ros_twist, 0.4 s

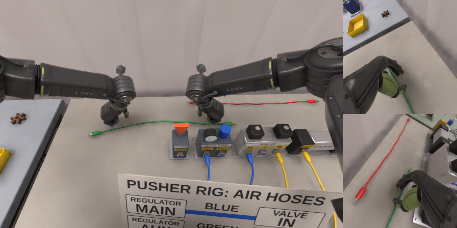R 514 -152 41, 23 20 -95, -6 -97 -22, 30, tips 15 25 124, 24 69 125, 7 71 126, -10 40 67, -21 39 60. L 513 196 40, 23 -20 -95, 8 -97 22, 30, tips 15 -25 124, 24 -69 125, 6 -71 126, -10 -40 66, -21 -39 59. Base. Camera 99 -1 598, 61 -1 -80, -2 -100 0

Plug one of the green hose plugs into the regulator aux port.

right_twist: {linear: {x: 0.004, y: -0.041, z: 0.063}, angular: {x: -0.08, y: 0.14, z: -0.83}}
right_gripper: {position: 0.030}
right_thumb: {thumb_x: 0.000, thumb_y: 0.000, thumb_z: 0.000}
right_index: {index_x: 0.000, index_y: 0.000, index_z: 0.000}
right_middle: {middle_x: 0.000, middle_y: 0.000, middle_z: 0.000}
right_ring: {ring_x: 0.000, ring_y: 0.000, ring_z: 0.000}
right_little: {little_x: 0.000, little_y: 0.000, little_z: 0.000}
left_twist: {linear: {x: -0.011, y: 0.038, z: 0.061}, angular: {x: 0.08, y: 0.14, z: 0.99}}
left_gripper: {position: 0.030}
left_thumb: {thumb_x: 0.000, thumb_y: 0.000, thumb_z: 0.000}
left_index: {index_x: 0.000, index_y: 0.000, index_z: 0.000}
left_middle: {middle_x: 0.000, middle_y: 0.004, middle_z: -0.003}
left_ring: {ring_x: 0.000, ring_y: 0.000, ring_z: 0.000}
left_little: {little_x: 0.000, little_y: 0.000, little_z: 0.000}
cmd_vel: {linear: {x: 0.000, y: 0.000}, angular: {z: 0.000}}
